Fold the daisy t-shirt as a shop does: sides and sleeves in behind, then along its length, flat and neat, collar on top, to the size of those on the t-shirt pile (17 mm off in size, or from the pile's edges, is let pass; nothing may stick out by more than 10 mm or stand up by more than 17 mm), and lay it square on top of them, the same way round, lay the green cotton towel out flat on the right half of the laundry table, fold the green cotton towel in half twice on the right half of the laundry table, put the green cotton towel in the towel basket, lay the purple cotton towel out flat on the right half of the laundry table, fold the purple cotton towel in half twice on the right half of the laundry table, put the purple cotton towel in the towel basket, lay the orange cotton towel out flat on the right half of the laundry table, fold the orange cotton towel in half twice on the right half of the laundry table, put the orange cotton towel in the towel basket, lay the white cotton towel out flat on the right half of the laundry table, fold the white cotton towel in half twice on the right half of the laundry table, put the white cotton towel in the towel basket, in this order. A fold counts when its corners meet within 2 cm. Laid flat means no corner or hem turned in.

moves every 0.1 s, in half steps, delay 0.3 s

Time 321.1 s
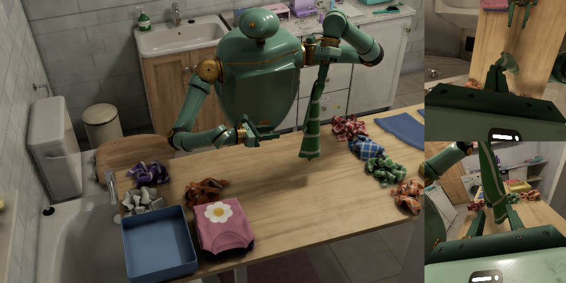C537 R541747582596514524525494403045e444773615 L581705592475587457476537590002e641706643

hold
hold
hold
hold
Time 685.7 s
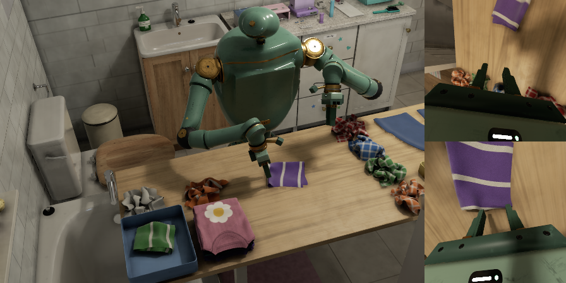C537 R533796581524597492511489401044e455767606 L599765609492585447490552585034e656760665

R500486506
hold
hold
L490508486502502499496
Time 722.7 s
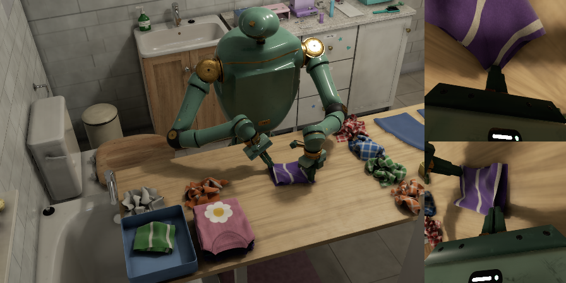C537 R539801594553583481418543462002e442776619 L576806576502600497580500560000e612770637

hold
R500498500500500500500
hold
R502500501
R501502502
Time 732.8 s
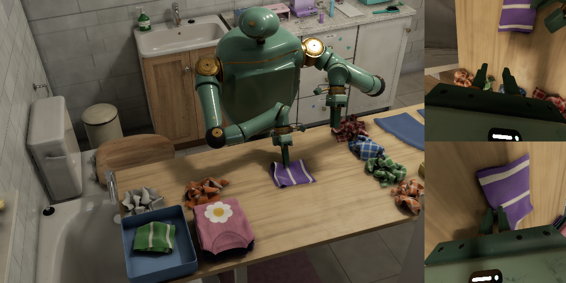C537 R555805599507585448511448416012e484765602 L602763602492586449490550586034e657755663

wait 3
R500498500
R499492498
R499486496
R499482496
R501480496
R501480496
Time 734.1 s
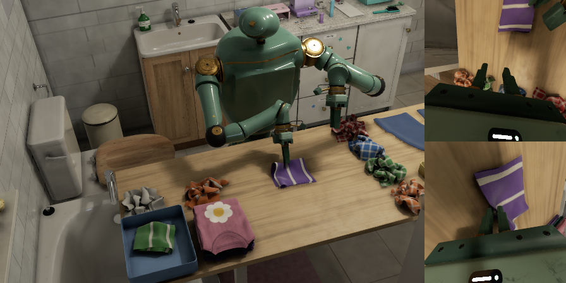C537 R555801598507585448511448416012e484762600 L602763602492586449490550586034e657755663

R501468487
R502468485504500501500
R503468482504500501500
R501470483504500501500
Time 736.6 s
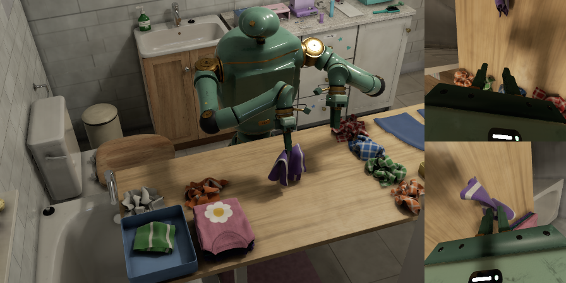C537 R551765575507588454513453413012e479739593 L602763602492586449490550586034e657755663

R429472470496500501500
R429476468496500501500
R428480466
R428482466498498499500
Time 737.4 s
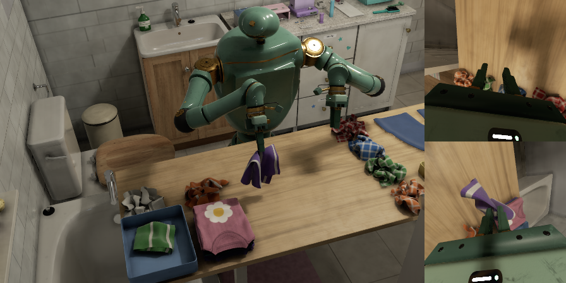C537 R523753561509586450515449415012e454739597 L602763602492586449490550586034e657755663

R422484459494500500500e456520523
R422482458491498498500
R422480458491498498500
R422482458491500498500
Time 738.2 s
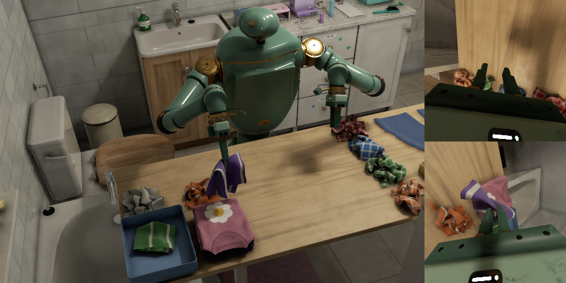C537 R490746543512581443515441420011e436746606 L602763602492586449490550586034e657755663

R431500453491500498500
R435502454491500498500
R436500456489502499500
R435502454489502499500
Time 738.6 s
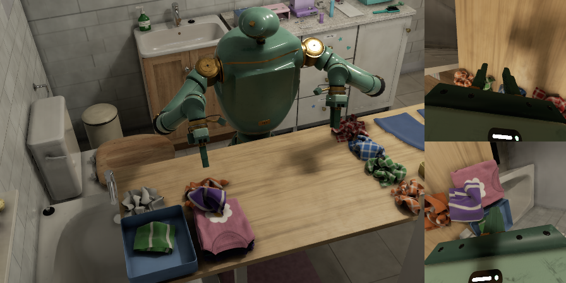C537 R473745534513578438515437424000e432750610 L602763602492586449490550586034e657755663

R437502453489500499500
R438502455489500499500
R438502455489502499500
R439500453489502497500
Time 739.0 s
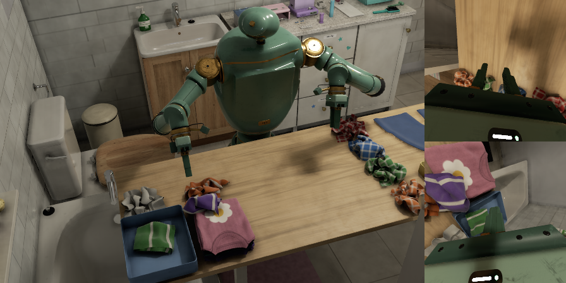C537 R459746524514573433514432428000e431752612 L602763602492586449490550586034e657755663

R444500449489500497500
R451502451489500497500
R458504456489500499500
R464506460491502498500
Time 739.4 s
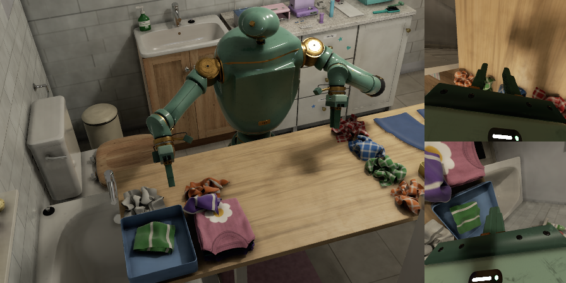C537 R445747514515568428513427433000e431751612 L602763602492586449490550586034e657755663

R471512462491502498500
R476518465
R475522470494500500500
R479528470491500498500
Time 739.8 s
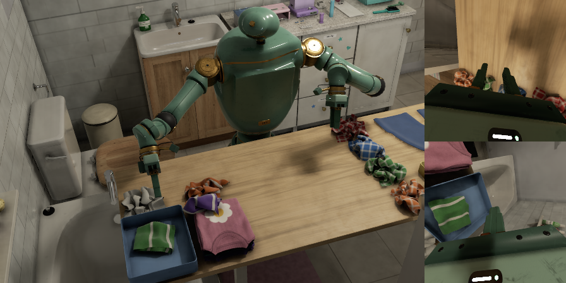C537 R435748504516563424512423438000e434748609 L602763602492586449490550586034e657755663

R484532471491502498500
R492528477494502500500
R500518485496500499500
R504508493
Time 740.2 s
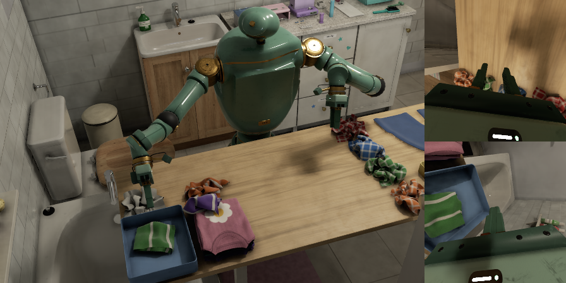C537 R429753497517559421512419442000e436746606 L602763602492586449490550586034e657755663

hold
hold
R501498502
R501498502499502498532
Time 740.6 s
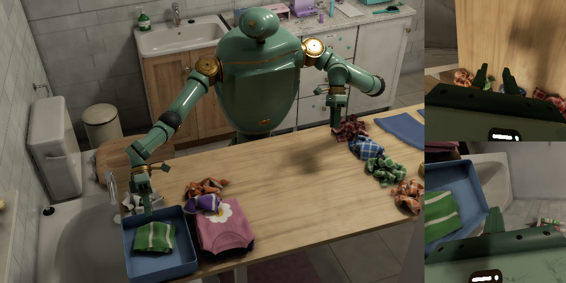C537 R428758493517557419511418444000e438746605 L602763602492586449490550586034e657755663

R504494505500506494500
R507490510501510487500
R509490518502514479500
R512490521505518472500
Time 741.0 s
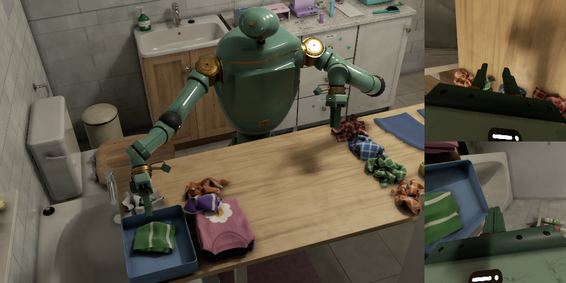C537 R428758493516556419509417444016e438746605 L602763602492586449490550586034e657755663

R513490523506522469500
R513490525506522469500
R516490527506522469500
R515490525506520469500e497524513
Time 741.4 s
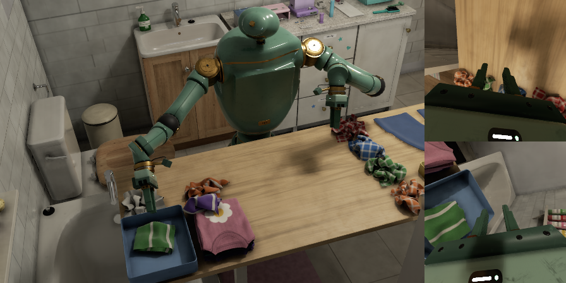C537 R431756497516555418489419443032e436751608 L601763602492586449490550586034e657755663

R515490525504520470500
R516494527506522469500
R516494527506522471500
R518494526506520469500
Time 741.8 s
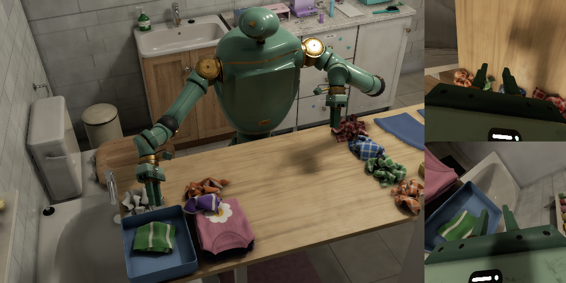C537 R434754502515555418462427444032e434756611 L602763602492586449490550586034e657755663

R520494526504520470500
R520496526504522470500
R520498526506522469500
R520502526506520469500
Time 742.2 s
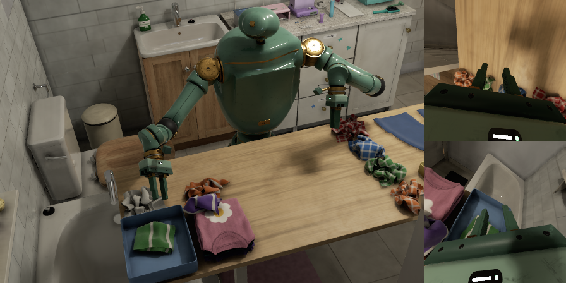C537 R437753508514555418438440450032e433760615 L602763602492586449490550586034e657755663

R517502524506520471500
R517500524506522469500
R516500527504522470500
R516500527502520470500
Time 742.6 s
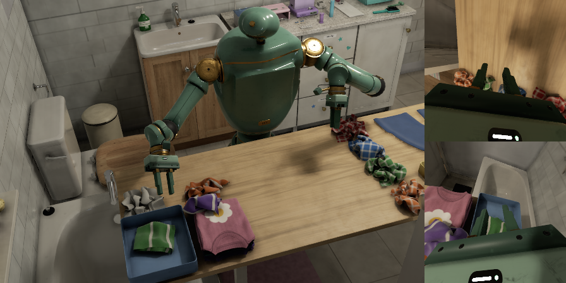C537 R442753513513555417419458459032e432765617 L602763602492586449490550586034e657755663

R518500526504520470500
R520502528503520468500e515526510
R521502530504520470500
R521502530504520470500
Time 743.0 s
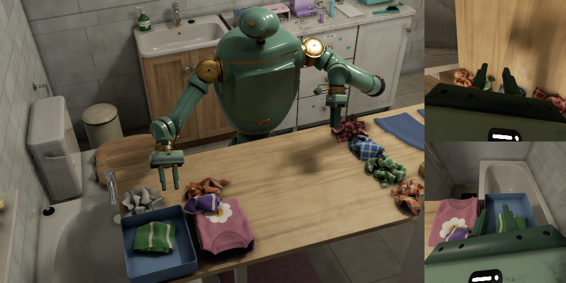C537 R445753519512554417406478473032e433769620 L602763602492586449490550586034e657755663

R519502532504522470500
R519502532502522468500
R521504531502520470500
R520504528504520470500
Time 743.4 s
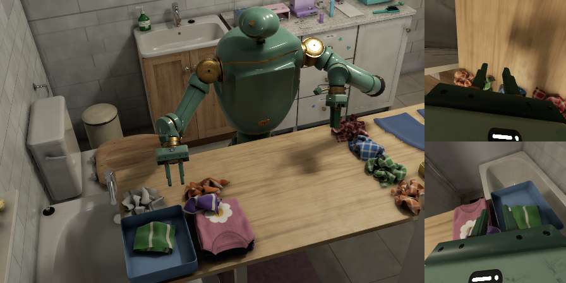C537 R449754525511553416401501488032e436774622 L602763602492586449490550586034e657755663

R520506528504520470500
R518506528504522470500e529526506
R518508528504522470500e533526507
R522506525503520468500
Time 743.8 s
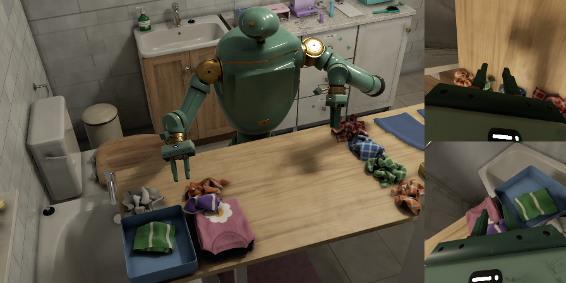C537 R454755531510552415403524504032e439780625 L602763602492586449490550586034e657755663

R521506523502520470500
R519506524502522470500
R519506522503520472500
R523508523503518472500
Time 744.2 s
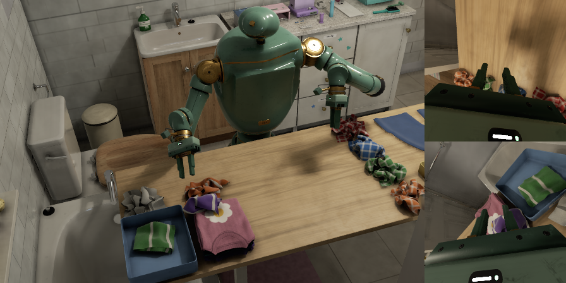C537 R458756537509552415413546519032e446785627 L602763602492586449490550586034e657755663

R532514524502516477500
R537522529499514482500
R535530530498512486500
R531536529498512486500
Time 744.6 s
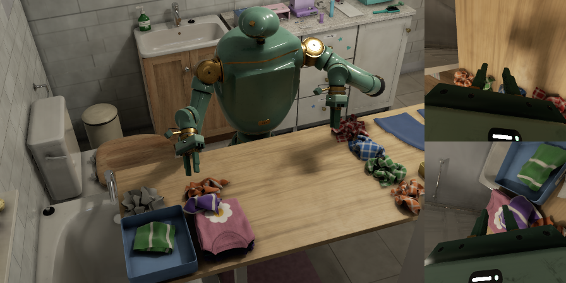C537 R463758542507551415428562532032e453789628 L602763602492586449490550586034e657755663

R498500501500500500500
R498498501
hold
R500500500
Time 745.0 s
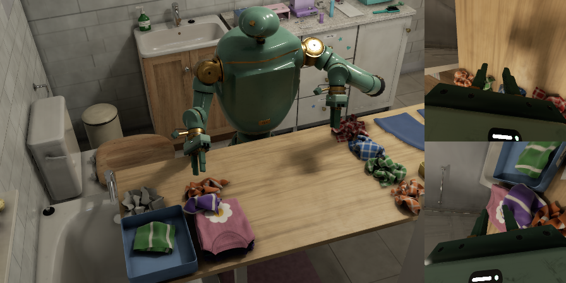C537 R468761545505550414435567535032e459794632 L602763602492586449490550586034e657755663

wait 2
R499492498
R498486499
R498482501
R499486502
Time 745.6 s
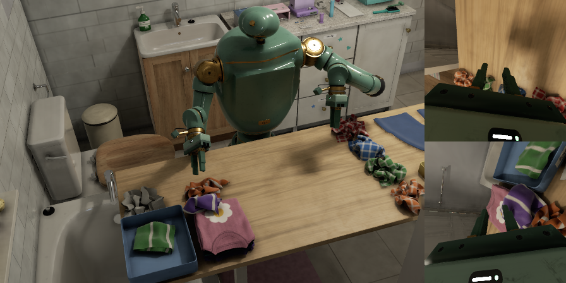C537 R468761546505550413435567535032e459794632 L602763603492586449490550586034e657755663

R501492502
hold
hold
hold
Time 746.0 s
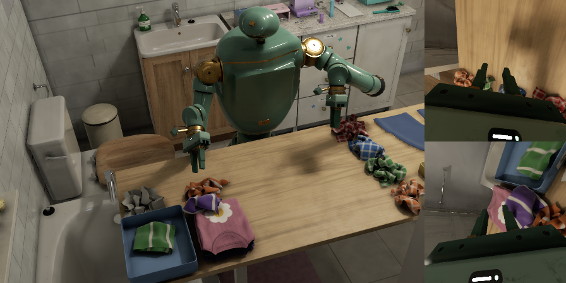C537 R467758546505550413435567535032e459793630 L602763602492586449490550586034e657755663

Re474494503
Re434484508
Re410472513
Re404462514
R501498502e406452514
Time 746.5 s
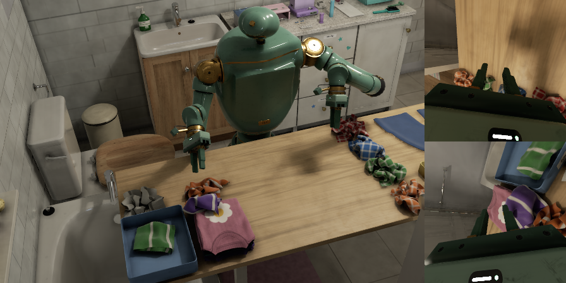C537 R468758546505550413435567535032e457792630 L602763602492586449490550586034e657755663

Re412446512
Re416438511
Re422432509
Re428426510
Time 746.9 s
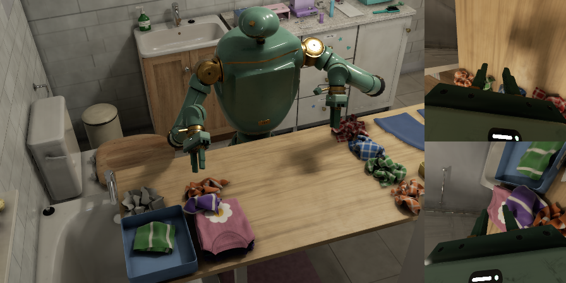C537 R467758545505550413435567535032e438785633 L602763602492586449490550586034e657755663

Re436422508
Re446422507
Re466446505
hold
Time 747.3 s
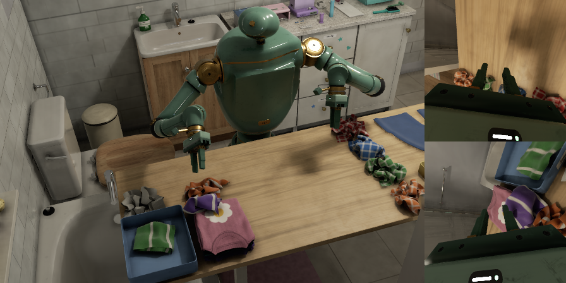C537 R468758545505550413435567535032e422770635 L602763602492586449490550586034e657755663

hold
hold
R505508505499502498500
R511520509500504494500
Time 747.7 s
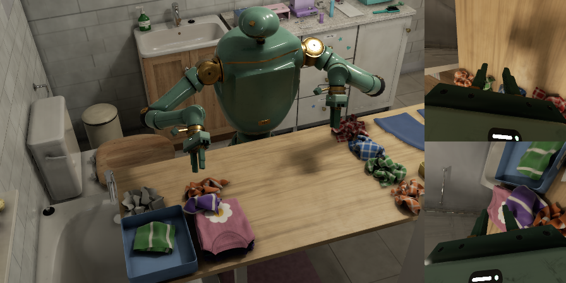C537 R468758546505550413435567535032e414759636 L602763602492586449490550586034e657755663

R516532514500506492500
R521540517499508490500
R523542516499508488500
R523540514499508488500
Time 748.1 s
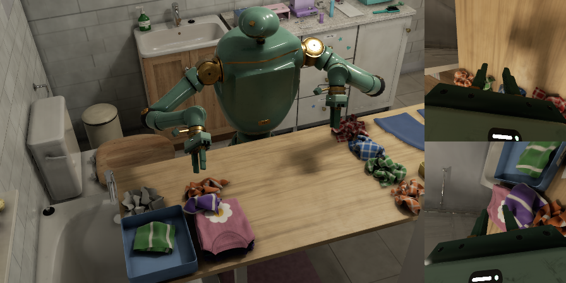C537 R469760546505550413437569536032e415761636 L602763602492586449490550586034e657755663

R523540514499508490500
R525540516499508490500
R520530511499508490500
R513522509
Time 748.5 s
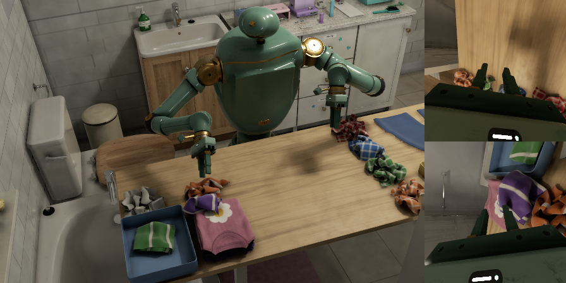C537 R473769549504549413445574539032e419769639 L602763602492586449490550586034e657755663

R505512505499502498500
hold
hold
R500498500
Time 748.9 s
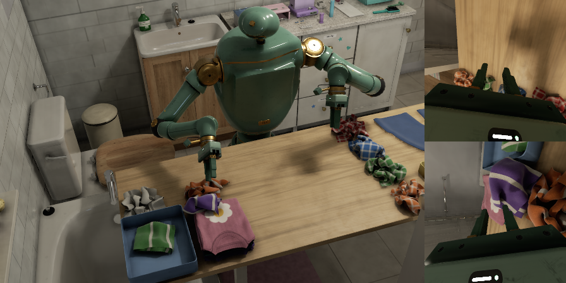C537 R478776552503548412452577541032e423777641 L602763602492586449490550586034e657755663

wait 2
R501504496500500500494
R501510487
R500516479e504500493
R501518473e506500490
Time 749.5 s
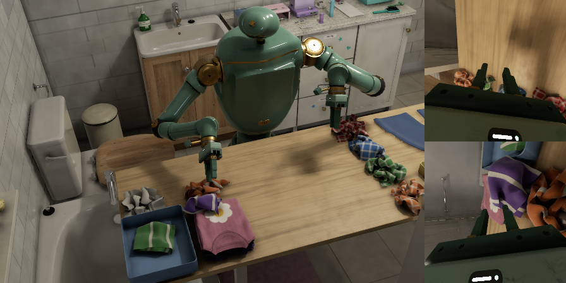C537 R478776552503548412452578541032e424777641 L602763602492586449490550586034e657755663

R500518471e509502489
R500520471e510504491
R502516477
R501514483
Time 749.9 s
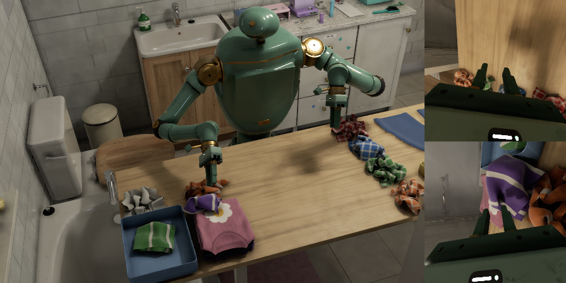C537 R478780547502548412452577541026e425778639 L602763602492586449490550586034e657755663

R502512485
R501510483
R501508481
R501508483
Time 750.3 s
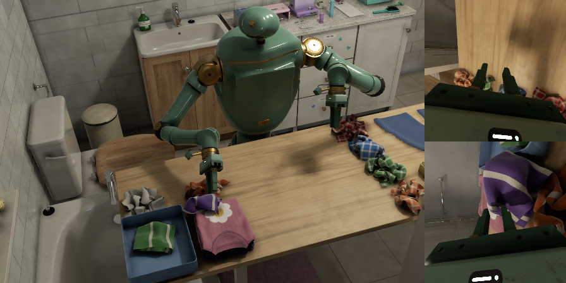C537 R478784542502548412452577541026e427779638 L602763602492586449490550586034e657755663

R503506487
R500504492
hold
hold
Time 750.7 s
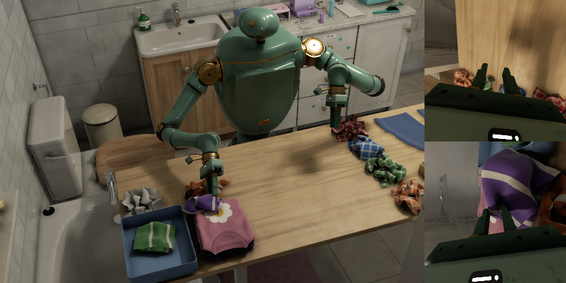C537 R478786538502548412452577541026e429780636 L602763602492586449490550586034e657755663

hold
hold
R500496500500500500494
R500494500
R500494500500500500494
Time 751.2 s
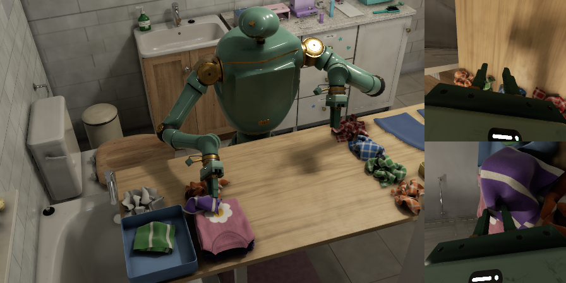C537 R478786537503548412452577541026e429780636 L602763602492586449490550586034e657755663

hold
R500498500500500500495
hold
R501500502500500500497
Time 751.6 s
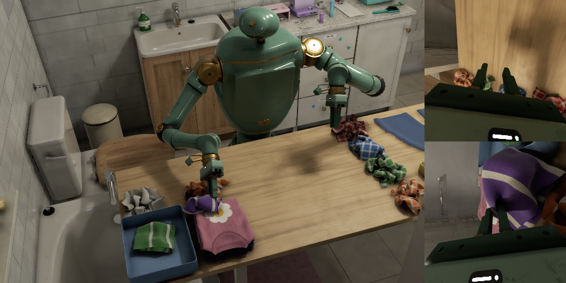C537 R478786537503548412452577541014e429780635 L602763602492586449490550586034e657755663

hold
R499500502500500500497
R498498501
hold
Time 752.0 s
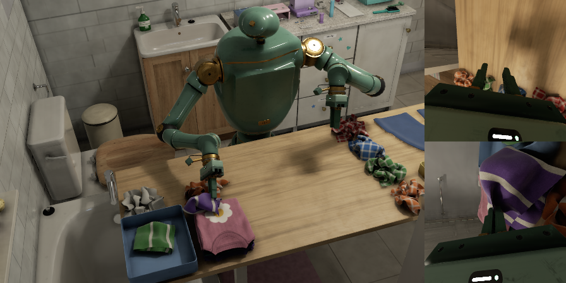C537 R479786537503548412452577541003e430780635 L602763602492586449490550586034e657755663

R500498500500500500504
hold
R501496502
R498486501
